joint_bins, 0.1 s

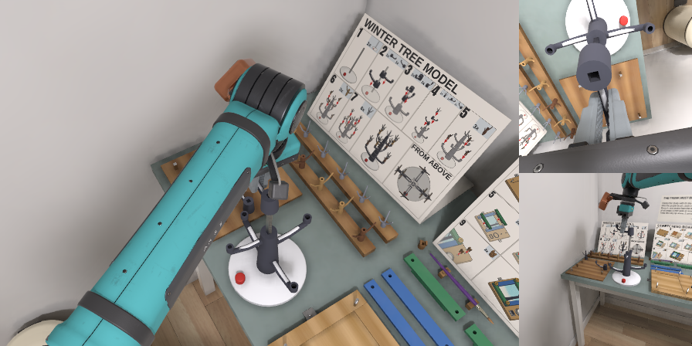R joints 29 -10 98 6 88 -56, 513 -222 271, 11 6 -99, -46 89 0, 9. Base. Camera 67 -217 925, 58 -1 -81, -2 -100 0

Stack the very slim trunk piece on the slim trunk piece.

128 128 129 128 127 128 0 128 128 128
